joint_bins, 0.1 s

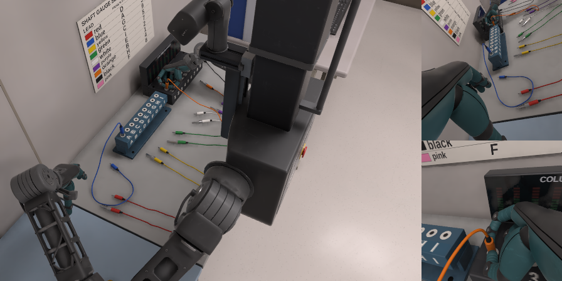R joints 3 44 5 93 83 -61 5, 538 -367 63, 1 65 -76, 100 1 2, 0, tips 16 35 106, 25 55 108, 7 45 63, -10 44 55. L joints 26 60 -9 117 95 -89 -33, 444 287 225, 0 0 -100, -34 94 0, 96, tips 15 12 123, 21 -106 124, 4 -106 125, -13 -107 122. Torso joints 380. Base. Camera -126 666 1148, 26 -60 -76, -90 -43 3

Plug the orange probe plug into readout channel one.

127 128 128 128 128 128 128 0 128 128 128 128 128 128 128 128 128 128 128 128 127 128 128 129 128 128 128 255 128 128 128 128 128 128 128 128 128 128 128 128 128 128 128 128
